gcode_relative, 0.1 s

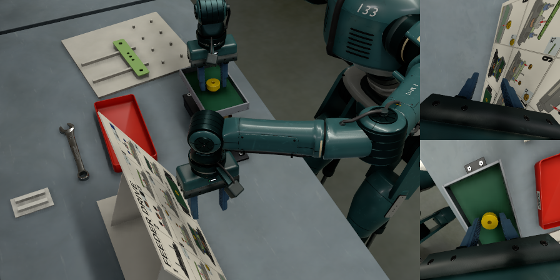R 397 -134 144, -1 0 -100, 98 -22 -1, 42. L 584 222 151, 0 -1 -100, 100 -8 0, 50. Base. Camera 933 973 1128, -31 -65 -69, -90 44 -2

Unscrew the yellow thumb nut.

T1 G91 G1 X0.0 Y-0.1 Z0.0 A0.2 B-0.2 C-12.7 S42.2
